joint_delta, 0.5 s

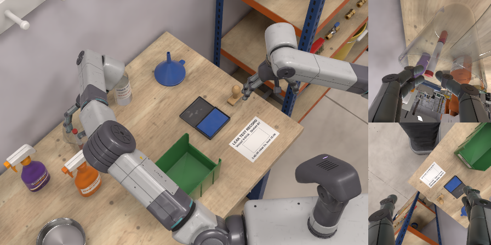R joints 106 10 -67 94 102 -114 -1, 487 53 1205, 0 0 -100, 0 100 0, 126, tips 0 -75 146, 12 74 147, -12 74 147. L joints -43 135 14 65 -82 96 -118, 488 651 1040, -48 55 -68, -50 -81 -31, 22, tips 0 20 145, 12 -20 147, -12 -18 147. Torso joints 255. Camera -355 321 2529, 50 -1 -87, -5 -100 -2

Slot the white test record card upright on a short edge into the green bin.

R500500500501500500500500 L519502496502499511491502t500501500i500499500m500498500
